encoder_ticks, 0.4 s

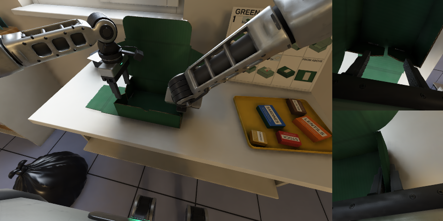R joints 115 -6 -138 100 -111 49 -58, 479 5 37, 56 -4 -83, -7 -100 0, 11. L joints 80 49 -81 94 84 -91 -48, 476 242 82, 1 -1 -100, -100 6 -1, 73. Torso joints 359. Base. Camera 112 12 427, 63 11 -77, 17 -99 0
3354,1975,483,3187,785,2609,1385,11,2963,2605,1124,3122,3002,1010,1497,73,359,0,0,2048

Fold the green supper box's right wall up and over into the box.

3294,1984,491,3157,749,2632,1377,9,2946,2601,1113,3110,2994,1023,1490,74,359,0,0,2048
